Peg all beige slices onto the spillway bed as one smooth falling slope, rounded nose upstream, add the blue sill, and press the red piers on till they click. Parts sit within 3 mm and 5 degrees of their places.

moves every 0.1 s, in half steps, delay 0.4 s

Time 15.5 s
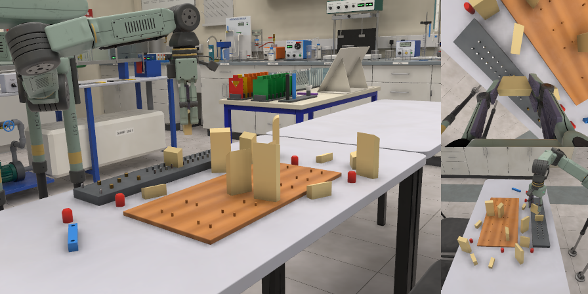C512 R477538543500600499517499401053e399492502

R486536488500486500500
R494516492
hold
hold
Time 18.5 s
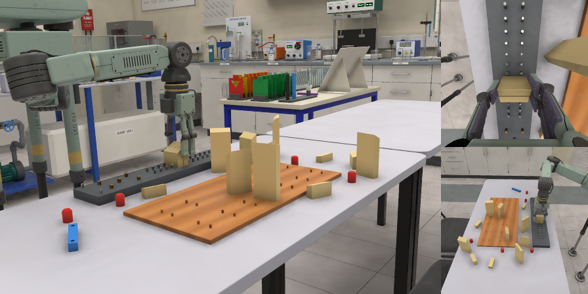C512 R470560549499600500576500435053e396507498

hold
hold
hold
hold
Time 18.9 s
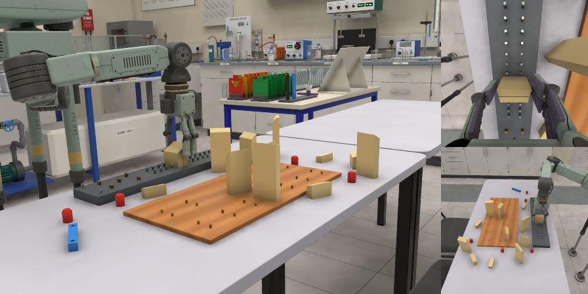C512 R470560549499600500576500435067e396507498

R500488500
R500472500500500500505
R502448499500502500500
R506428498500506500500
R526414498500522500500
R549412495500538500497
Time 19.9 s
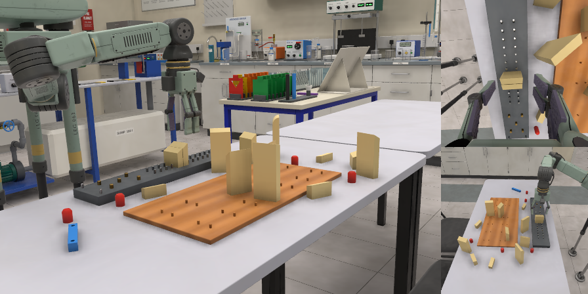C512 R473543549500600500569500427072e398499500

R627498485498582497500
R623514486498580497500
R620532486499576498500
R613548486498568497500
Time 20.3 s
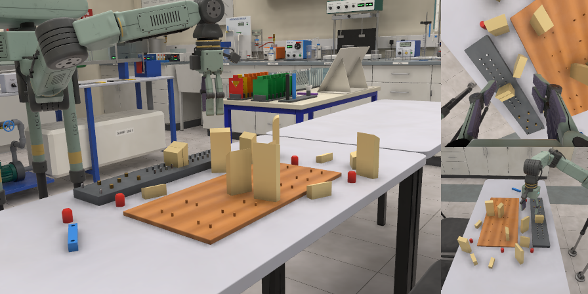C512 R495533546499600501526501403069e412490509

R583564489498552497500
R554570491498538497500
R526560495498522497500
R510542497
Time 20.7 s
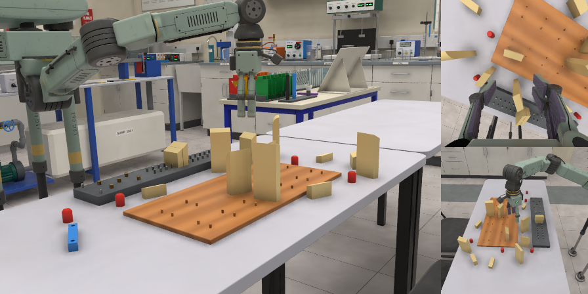C512 R520536542499600501471501404069e431490523

R502520499
hold
R500502500500500500500
hold
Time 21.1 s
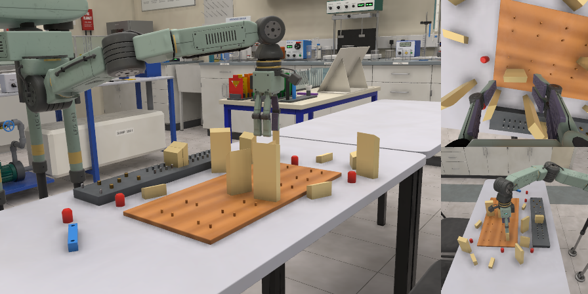C512 R530548541500600501449500414069e441498531

hold
R500508500
R500518500498500501500
R500536500
R500546500
R500542500
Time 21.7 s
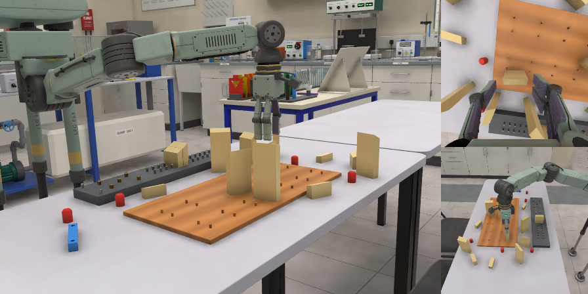C512 R530549541500600500449500414069e441499530

R500530500500500500471
R500516500
R499508498
hold
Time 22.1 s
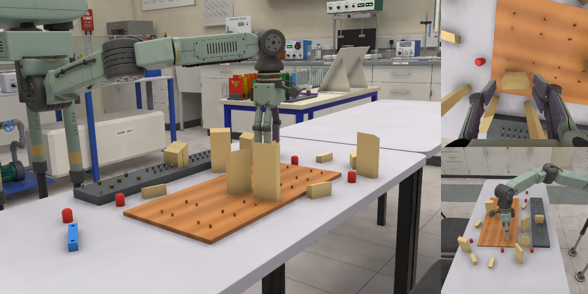C512 R530556541500600499449499414069e441501529

hold
hold
hold
hold
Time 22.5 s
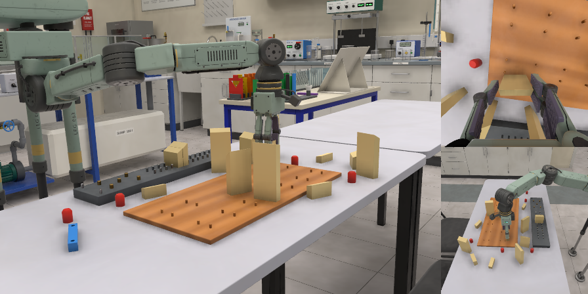C512 R530560541500600499449499414057e441503528

R500488500
R500472500
R501444502
R500420503500498500500
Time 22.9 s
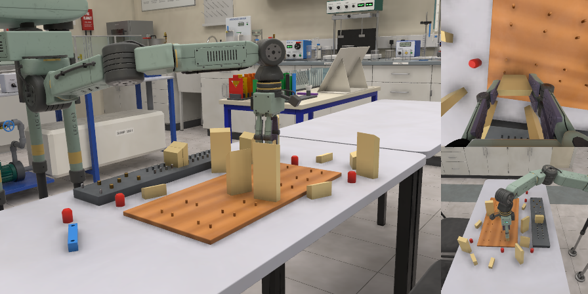C512 R530560541500600499449499414053e441503528

R494396505500486500500
R483382511500472500500
R461386525500458500500
R440404536500448500500
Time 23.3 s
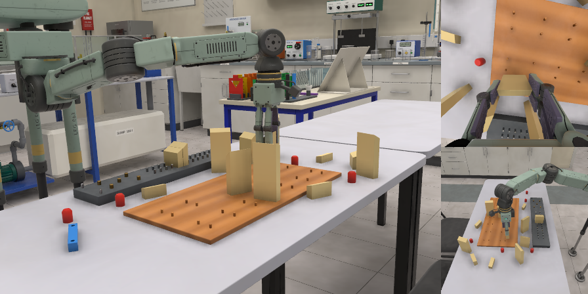C512 R530555541500600500449500414053e441501529

R416430545501438502500
R398456548501432502500
R388486548500430503500
R385512544501428504500
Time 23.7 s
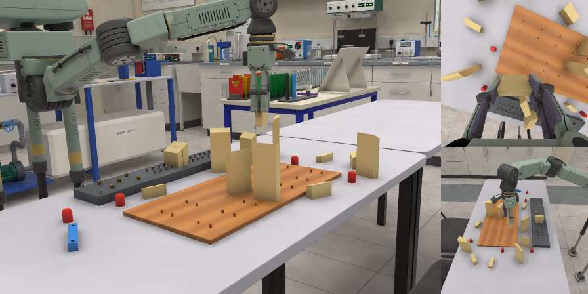C512 R526532544500600500466500406053e438490532

R388540531502428503500e440530435
R391564519502430503500
R403582502502436503500
R419594490502442503500
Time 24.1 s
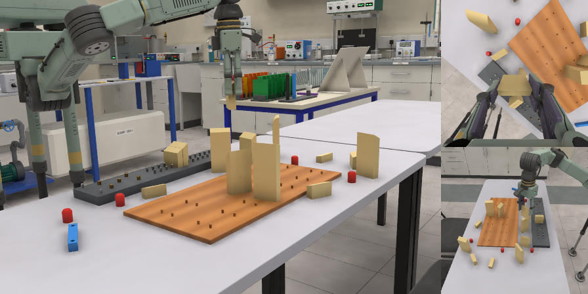C512 R503522555501600498519498402053e424483522

R441590480502456503500
R459580476501470502500
R474558480501484502500
R486536485
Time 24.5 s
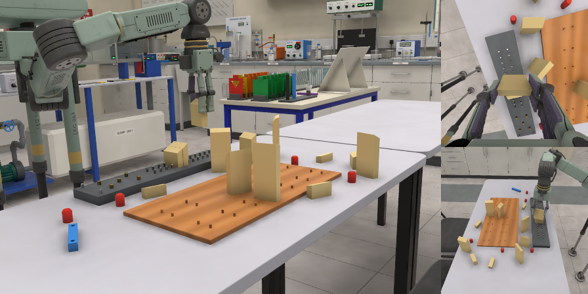C512 R484533559501600499559499419053e411491508

R494516492
hold
hold
hold
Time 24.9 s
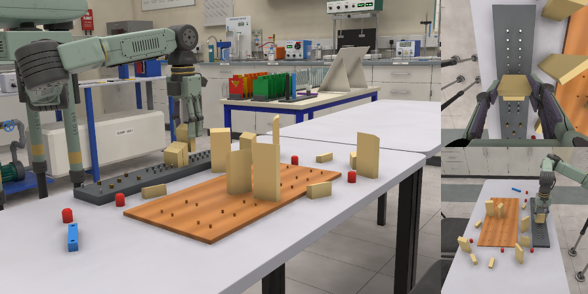C512 R474550554500600500577500436053e403501501

hold
R499502498
R496504495497500500500
R494508495
R496508498
R500510500
R500510500
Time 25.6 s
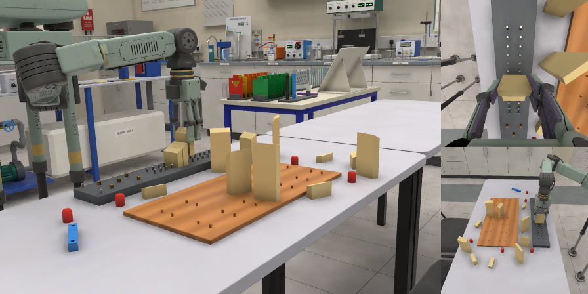C512 R474552553500600500576500435053e401503500

R498510501
R498510501
R500510500
R500510500
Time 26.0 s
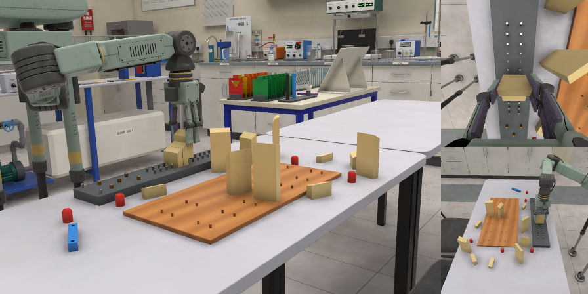C512 R473553553500600499576499435053e401503500

R500510500
R500510500
R500508500
hold
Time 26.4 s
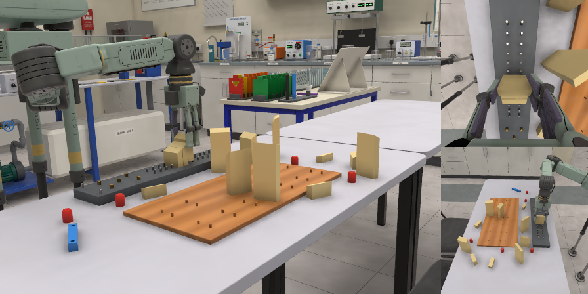C512 R473556553500600499576499435053e401504500

hold
R500500500
hold
hold
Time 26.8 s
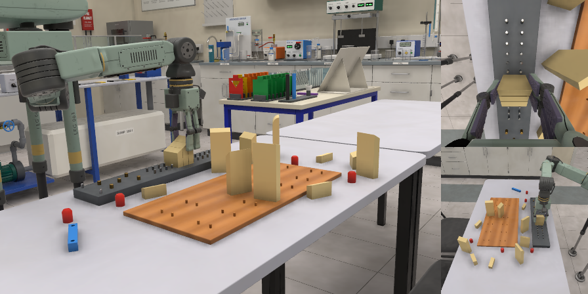C512 R473557553500600499576499435053e401505499

hold
R500500500500500500515
R500502500500500500514
hold
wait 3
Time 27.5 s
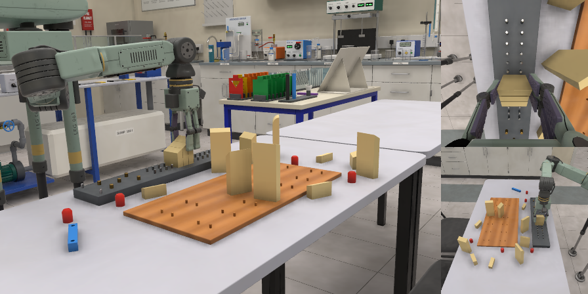C512 R473557553500600499576499435055e401505499

R500488500
R500472500
R500446500500500500505
R502426503
R519414508500504500500
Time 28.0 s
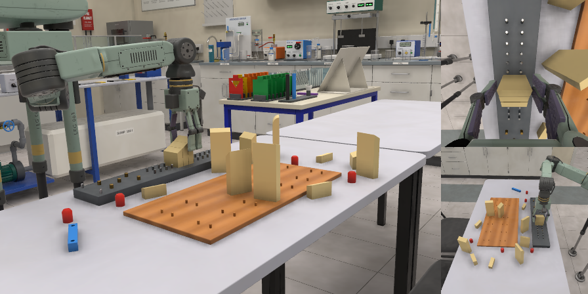C512 R473558553500600499576499435067e401505499

R541418517500506500497
R574434527500510500500
R599454537500514500500
R614478543500516500500
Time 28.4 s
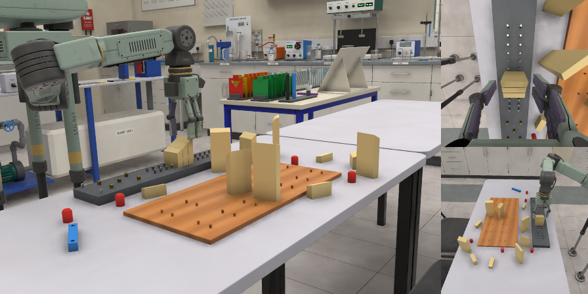C512 R473547553500600499576499435072e401500501

R617498544500516500500
R616522542500514500500
R609542540499514498500
R584562531499512498500
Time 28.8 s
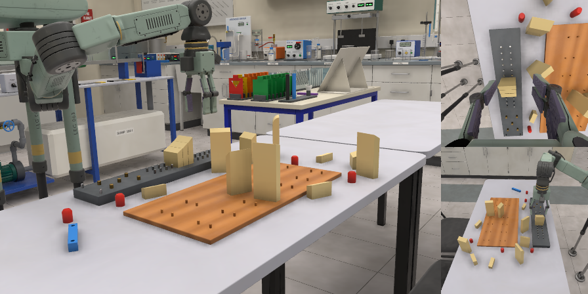C512 R487533558500600500571500430069e414492509

R553570520499508496500
R525558506499504496500
R508540501
R503520500
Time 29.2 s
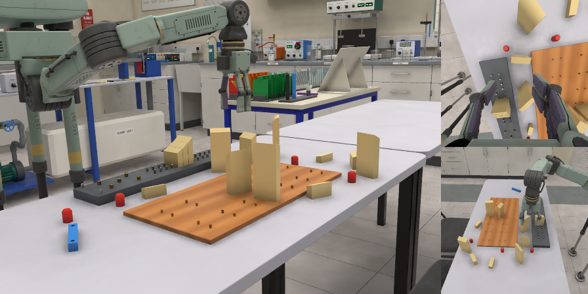C512 R510536566498600500564501423069e433493524

R500510500
hold
hold
hold
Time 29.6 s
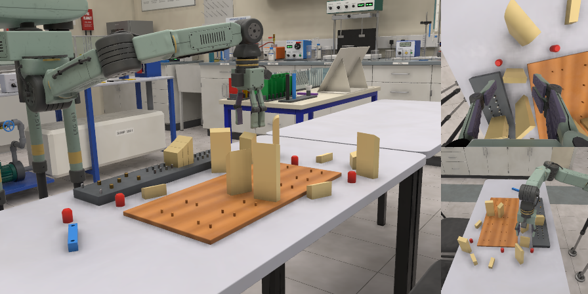C512 R518547569500600499561500421069e439498527

R500508500
R500518500
R500536500
R500548500
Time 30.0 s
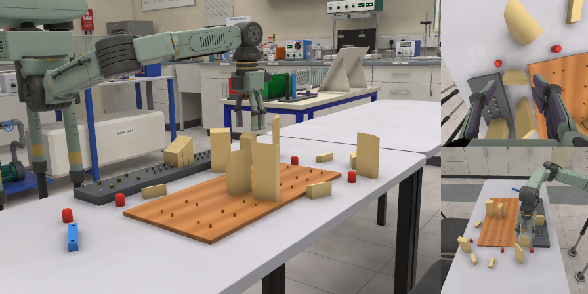C512 R518548569500600499561499421069e439499527

R499544498
R500530500501502502471
R500516500
R500508500500500500500
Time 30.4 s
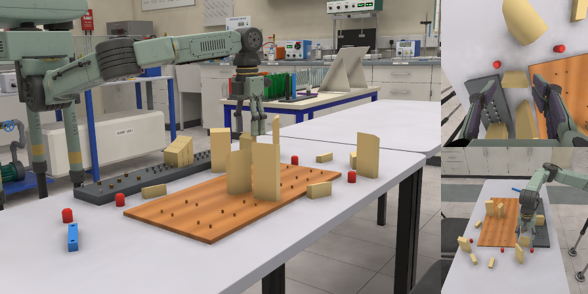C512 R518552569500600499561499421069e439500526

R500504500
hold
hold
hold
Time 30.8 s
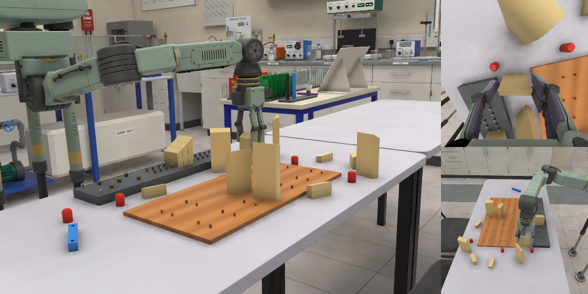C512 R518559569499600500560500420062e439504526

hold
R500488500
R500470500
R494442499500498500500
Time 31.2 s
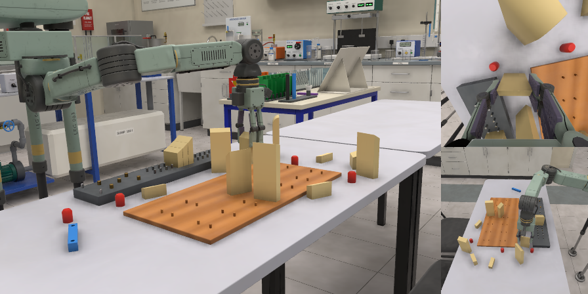C512 R518560569499600500560500420053e439504526

R483420498500494500500
R460404493500490500500
R433406491500486500500
R405430485500484500500
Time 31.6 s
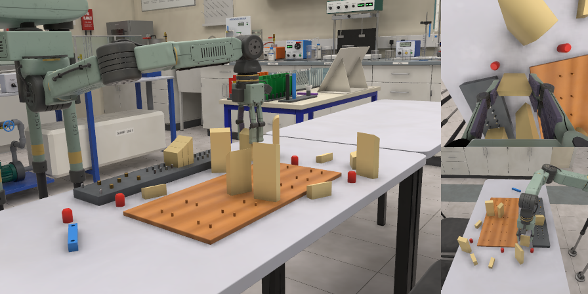C512 R518556569500600500560500420053e439503526

R387462478501482502500e423488436
R381502470502484503500
R388532466501486504500
R410554466500488503500
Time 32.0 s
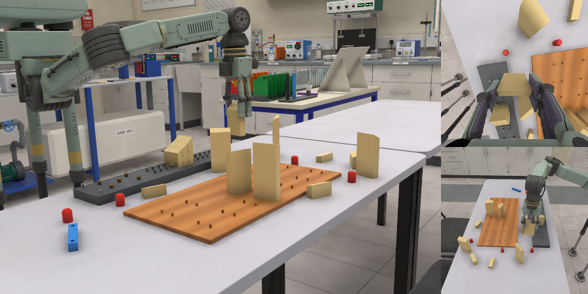C512 R510539568501600500565499424053e433493523

R437564468501490502500
R466554476
R482538483
R492518493
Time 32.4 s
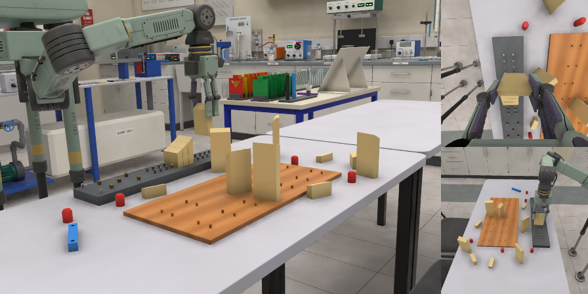C512 R486537563501600500574499432053e415493509

hold
hold
hold
hold
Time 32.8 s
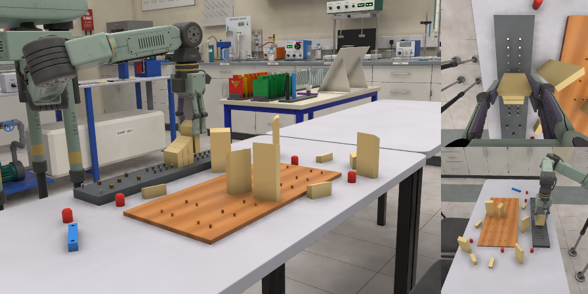C512 R477548558500600500577500436053e406499503

R499500498498500501500
R496502495
R496506495498500501500
R498508497
R500510500
R500510500
R498510501
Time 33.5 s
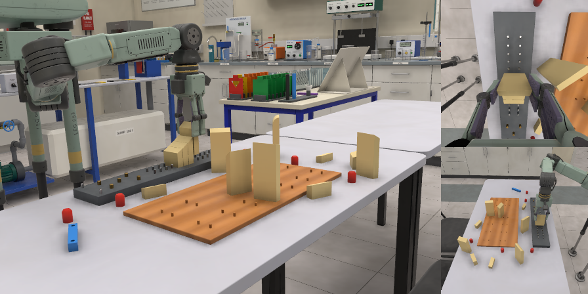C512 R476549557500600500577500436053e406500503

R498510501
R500510500
R500510500
R500510500
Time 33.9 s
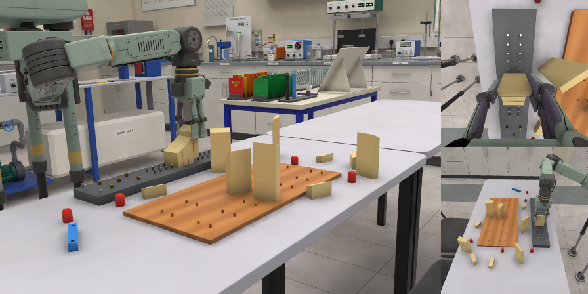C512 R476551557499600499577500436053e406500502

R500510500
R500508500
hold
hold
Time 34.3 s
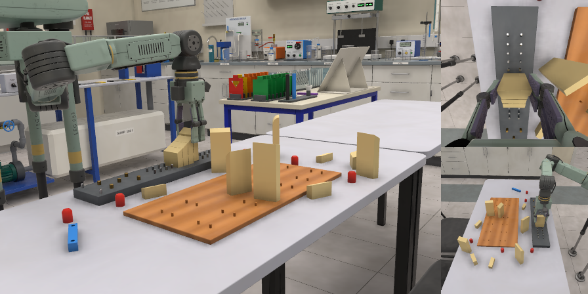C512 R476553557499600499577500436053e406501502

R500502500500500500514
hold
hold
hold
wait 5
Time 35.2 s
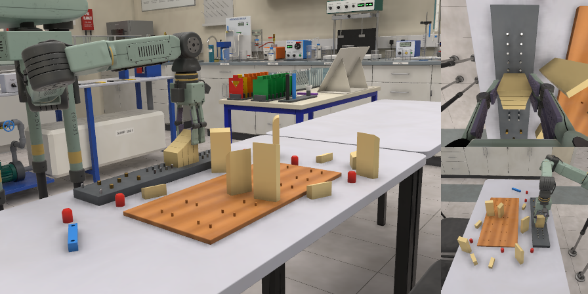C512 R476554557499600499577500436053e406502502

hold
hold
hold
R500488500
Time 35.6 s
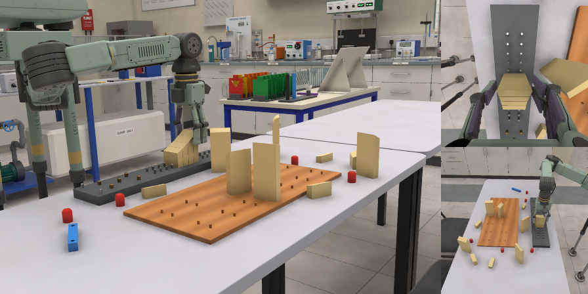C512 R476554557499600499577500436067e406502502

R500474500
R500452500
R502438499500502500505
R506434488500510500500
R515442471500522500500
R530454444500544500497
R542464420500562500500
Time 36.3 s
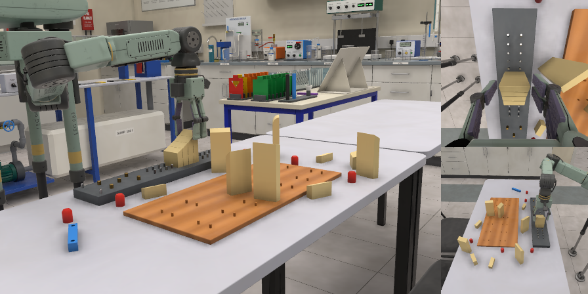C512 R476551557499600499577500436067e405500502

R546476412500572500500
R547484411500578500500
R547490413499582498500
R545494417499582498500
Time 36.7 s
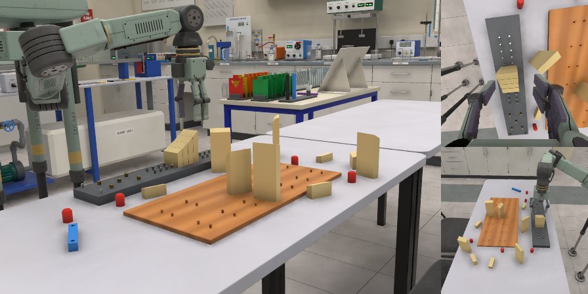C512 R479537550500600499564500423072e404493504

R543498419499582498500
R542502417499582498500
R544506416497580500500
R547508413497582500500
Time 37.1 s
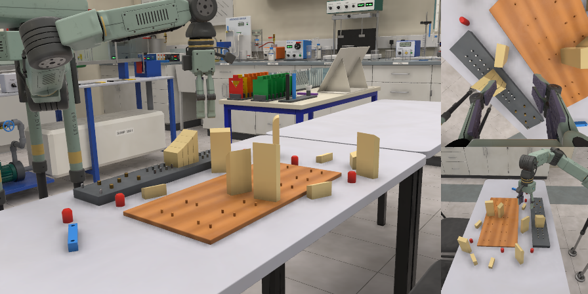C512 R488533534499600501521501402069e404489506

R550514408497580500500
R549522407498574497500
R541534423498556497500
R530540444497540500500
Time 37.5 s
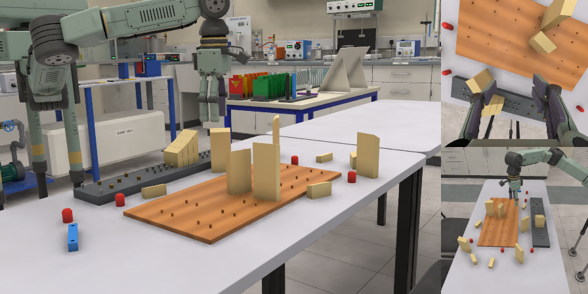C512 R497532514499600501456500410069e409488508

R518538471497522500500
R508530491
R502516499
hold
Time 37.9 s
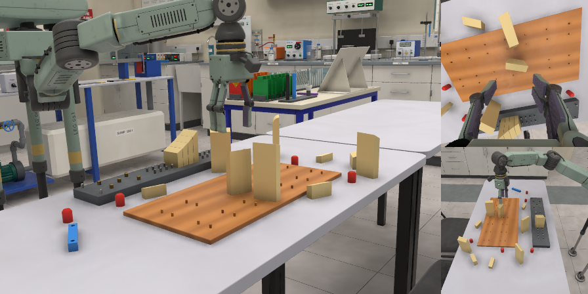C512 R506536495500600501418500443069e419492513

R500502500
hold
hold
R500508500
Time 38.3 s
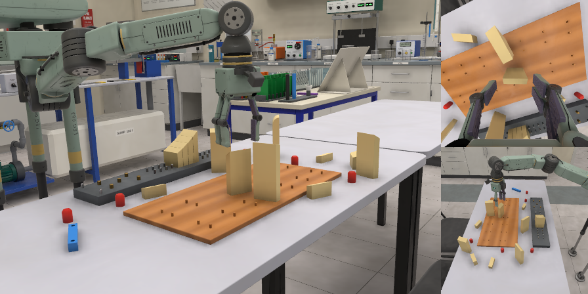C512 R509542492500600500412500452069e422495513

R500518500
R500536500
R500548500
R500546500
R500530500500500500471
